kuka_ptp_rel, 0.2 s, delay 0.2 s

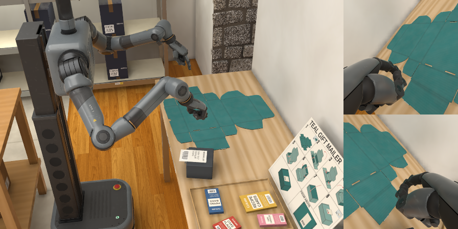R joints 15 43 -11 117 43 -83 13, 557 -258 974, -8 -2 -100, 94 34 -8, 0, tips 38 80 94, 30 113 119, 6 40 67, -13 36 66. L joints 15 45 -12 117 44 -82 13, 557 267 971, -9 4 -100, -94 33 10, 0, tips 35 -77 95, 29 -110 121, 6 -40 65, -13 -37 59. Torso joints 699. Base. Camera 320 -1680 2021, 8 81 -57, 99 -12 -3

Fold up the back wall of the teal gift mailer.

R: PTP_REL {A1 2.79, A2 -0.82, A3 -1.87, A4 -4.42, A5 0.09, A6 1.16, A7 -1.26}
L: PTP_REL {A1 1.85, A2 -0.91, A3 -1.54, A4 -3.86, A5 -0.77, A6 1.15, A7 -0.15}
